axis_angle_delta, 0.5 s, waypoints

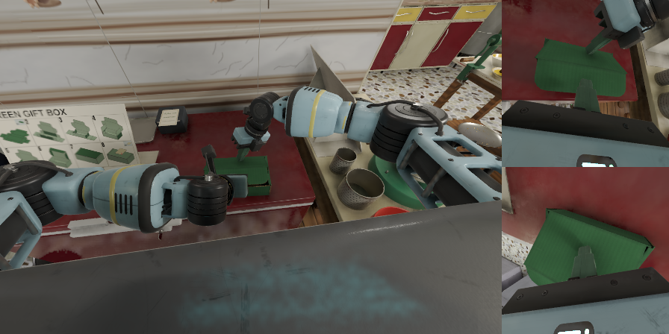R 525 -36 113, 0 38 -93, 39 -85 -35, 0. L 405 -2 163, 69 -21 -69, -19 -97 11, 0. Base. Head -8 52. Camera 93 -11 609, 61 -9 -79, -14 -99 0

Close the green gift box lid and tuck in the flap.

right position: 0.0 0.0 -0.1; rotation: -0.71 0.65 -0.27 0.1
left position: -1.9 0.0 0.0; rotation: -0.07 1.00 -0.04 19.5
base: 0.0 0.0 0.0
